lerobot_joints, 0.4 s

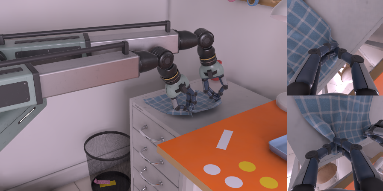R joints -43 89 273 1 -59 -3, 643 394 708, 36 36 -86, 60 62 51, 0, tips 0 -7 145, 12 5 148, -12 7 145. L joints 26 91 273 0 -73 151, 746 503 710, 29 13 -95, 96 -8 28, 0, tips 0 4 145, 12 -2 146, -12 -4 147. Torso joints 415. Camera 700 -689 1271, -18 88 -44, 98 20 0
{"right_j1.pos": -43.3, "right_j2.pos": 89.5, "right_j3.pos": 272.9, "right_j4.pos": 1.0, "right_j5.pos": -58.8, "right_j6.pos": -2.6, "right_grip.pos": 0, "right_thumb_x.pos": 0.0, "right_thumb_y.pos": -7.2, "right_thumb_z.pos": 145.3, "right_index_x.pos": 11.5, "right_index_y.pos": 4.6, "right_index_z.pos": 148.1, "right_middle_x.pos": -11.5, "right_middle_y.pos": 6.8, "right_middle_z.pos": 144.8, "left_j1.pos": 25.7, "left_j2.pos": 91.5, "left_j3.pos": 273.4, "left_j4.pos": 0.4, "left_j5.pos": -72.9, "left_j6.pos": 150.6, "left_grip.pos": 0, "left_thumb_x.pos": 0.0, "left_thumb_y.pos": 4.5, "left_thumb_z.pos": 144.6, "left_index_x.pos": 11.5, "left_index_y.pos": -1.8, "left_index_z.pos": 146.3, "left_middle_x.pos": -11.5, "left_middle_y.pos": -3.6, "left_middle_z.pos": 146.7, "t1.pos": 415.3}

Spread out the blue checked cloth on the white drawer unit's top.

{"right_j1.pos": -41.8, "right_j2.pos": 87.0, "right_j3.pos": 273.7, "right_j4.pos": 0.3, "right_j5.pos": -55.4, "right_j6.pos": -3.8, "right_grip.pos": 0, "right_thumb_x.pos": 0.0, "right_thumb_y.pos": 3.8, "right_thumb_z.pos": 140.0, "right_index_x.pos": 11.5, "right_index_y.pos": -8.7, "right_index_z.pos": 142.0, "right_middle_x.pos": -11.5, "right_middle_y.pos": 2.6, "right_middle_z.pos": 143.1, "left_j1.pos": 23.8, "left_j2.pos": 88.7, "left_j3.pos": 273.2, "left_j4.pos": -0.1, "left_j5.pos": -67.4, "left_j6.pos": 152.5, "left_grip.pos": 0, "left_thumb_x.pos": 0.0, "left_thumb_y.pos": -17.2, "left_thumb_z.pos": 131.1, "left_index_x.pos": 11.5, "left_index_y.pos": 15.7, "left_index_z.pos": 136.5, "left_middle_x.pos": -11.5, "left_middle_y.pos": 15.2, "left_middle_z.pos": 136.3, "t1.pos": 415.3}
